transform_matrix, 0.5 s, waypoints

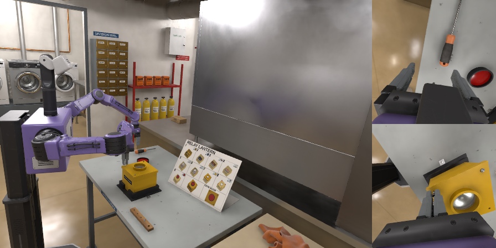R 421 6 164, 0 0 -100, 100 8 0, 8. L 538 521 92, 0 0 -100, 41 -91 0, 94. Base. Camera 300 -1344 809, 32 90 -28, 95 -31 8
right matrix: -0.082 0.997 -0.001 0.421 0.997 0.082 -0.002 0.006 -0.002 -0.001 -1.000 0.164; gripper: 0.008
left matrix: 0.910 0.414 -0.001 0.538 0.414 -0.910 0.001 0.521 0.000 -0.001 -1.000 0.092; gripper: 0.094
base: 0.000 0.000 0.000

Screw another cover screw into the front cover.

right matrix: -0.083 0.997 -0.001 0.421 0.997 0.083 -0.002 0.006 -0.002 -0.001 -1.000 0.149; gripper: 0.000
